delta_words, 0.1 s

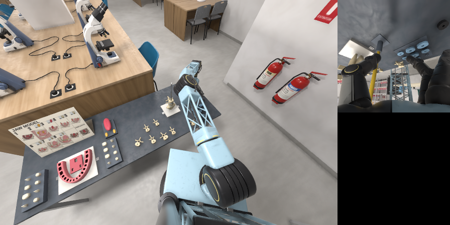R 229 872 791, -7 88 -46, 98 -2 -20, 69, tips 0 -47 176, 30 123 158, 0 45 178, -30 120 161. Camera 996, 0 84 54, 100 0 0

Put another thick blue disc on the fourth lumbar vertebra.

R right 46 down 16 near 20 tipnear 1 cw 8 open 1t500499500i500502499m500500500r500503497
